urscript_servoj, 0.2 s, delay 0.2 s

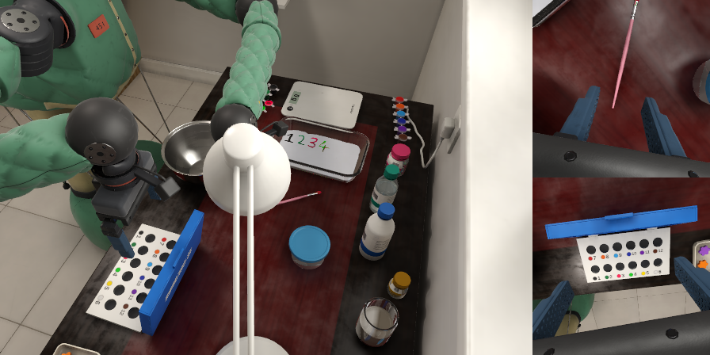R joints 64 93 -46 113 -82 106 -158, 546 -647 233, 0 0 -100, 0 -100 0, 110. L joints 88 -16 -86 70 70 -101 114, 710 -414 87, 25 15 -96, 50 -86 0, 47. Torso joints 480. Camera 839 -979 804, -14 63 -76, 98 21 -1
servoj([1.1241, 1.6170, -0.7990, 1.9729, -1.4283, 1.8587, -2.7582]) # right
rq_move(0) # right
servoj([1.5296, -0.2795, -1.4933, 1.2279, 1.2242, -1.7619, 1.9971]) # left
rq_move(147) # left
set_torso([0.480])

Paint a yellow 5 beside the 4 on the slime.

servoj([1.1274, 1.6165, -0.7986, 1.9716, -1.4272, 1.8620, -2.7588]) # right
servoj([1.5308, -0.2425, -1.5961, 1.2084, 1.1491, -1.6972, 1.9637]) # left
rq_move(191) # left
set_torso([0.478])
